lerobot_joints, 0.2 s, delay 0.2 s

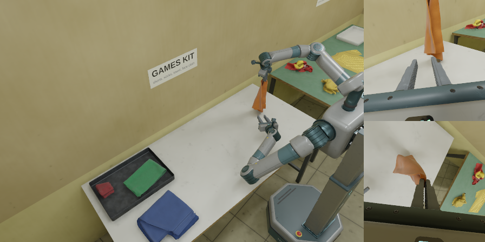R joints 113 9 -105 77 97 -101 45, 686 -86 390, 14 -38 -91, 27 -87 41, 4. L joints 29 44 -65 138 -15 -54 60, 548 67 188, 82 -51 -25, -53 -85 -1, 38. Torso joints 765. Base. Camera -327 1373 1625, 60 -40 -70, -60 -80 -6
{"right_j1.pos": 113.5, "right_j2.pos": 9.2, "right_j3.pos": -105.1, "right_j4.pos": 76.7, "right_j5.pos": 97.1, "right_j6.pos": -101.4, "right_j7.pos": 44.6, "right_grip.pos": 3, "left_j1.pos": 28.6, "left_j2.pos": 44.3, "left_j3.pos": -64.6, "left_j4.pos": 137.7, "left_j5.pos": -14.6, "left_j6.pos": -53.5, "left_j7.pos": 60.3, "left_grip.pos": 30, "t1.pos": 765.4, "forward.pos": 0.0, "left.pos": 0.0, "turn_left.pos": 0.0}

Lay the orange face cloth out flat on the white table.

{"right_j1.pos": 113.4, "right_j2.pos": 9.2, "right_j3.pos": -105.1, "right_j4.pos": 76.7, "right_j5.pos": 97.1, "right_j6.pos": -101.4, "right_j7.pos": 44.7, "right_grip.pos": 4, "left_j1.pos": 22.9, "left_j2.pos": 30.5, "left_j3.pos": -64.5, "left_j4.pos": 132.0, "left_j5.pos": -30.1, "left_j6.pos": -62.5, "left_j7.pos": 60.8, "left_grip.pos": 25, "t1.pos": 765.8, "forward.pos": 0.0, "left.pos": -0.1, "turn_left.pos": 0.0}
